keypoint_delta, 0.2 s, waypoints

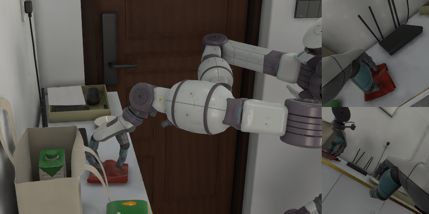R 6 672 1563, -73 67 -14, -66 -74 -12, 43, tips 21 27 153, 30 90 154, 6 90 155. L -151 687 1234, 0 100 0, 100 0 10, 40, tips 21 -28 153, 30 -88 154, 6 -88 154. Camera 1679, 1 37 93, 100 -1 0

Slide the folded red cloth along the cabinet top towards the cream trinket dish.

R500500500503504500497497499t500500500i500500500m500500500 L501511500499500498499499498t500499500i500500500m500501500
